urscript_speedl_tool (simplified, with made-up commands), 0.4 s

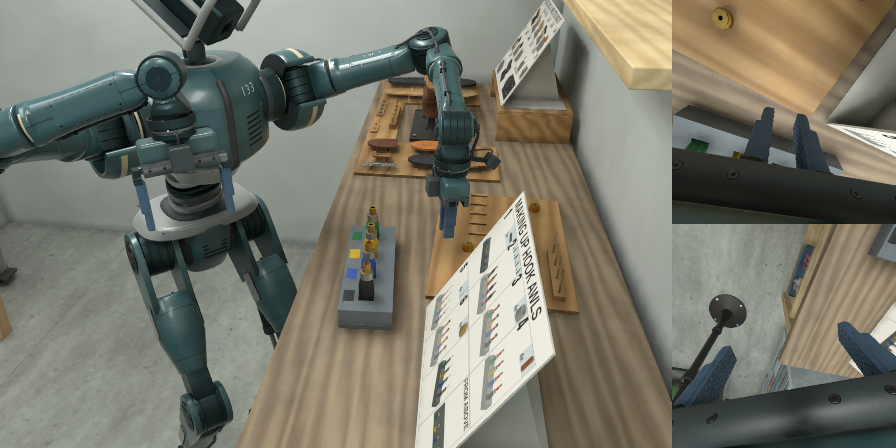R -230 450 854, 8 99 -12, 93 -4 37, 110. L 207 619 1093, -1 100 0, 7 0 -100, 22. Base. Camera 1565, -1 48 87, 100 2 0

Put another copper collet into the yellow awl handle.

right: speedl(in_tool([0.000, 0.000, 0.000, 0.00, 0.00, 0.00]), a=5)
right: rq_move(0)
left: speedl(in_tool([0.281, -0.026, 0.047, 0.01, -0.01, -0.43]), a=5)
left: rq_move(203)
set_base([0.000, 0.000, 0.000])
